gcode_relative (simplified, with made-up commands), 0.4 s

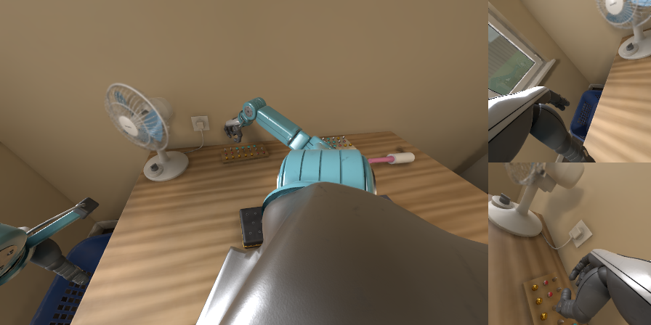R 420 -664 120, 6 -2 -100, 91 -41 6, 10, tips 17 29 106, 17 65 107, 6 43 74. L 471 -43 225, 0 0 -100, -100 0 0, 96, tips 15 12 123, 21 -106 124, 4 -106 125. Base. Head -68 42. Camera 123 -78 562, 28 -69 -67, -93 -38 0

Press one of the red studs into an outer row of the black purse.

T1 G91 G1 X-16.8 Y-10.3 Z-4.2 A0.0 B0.0 C-10.9 S9.8
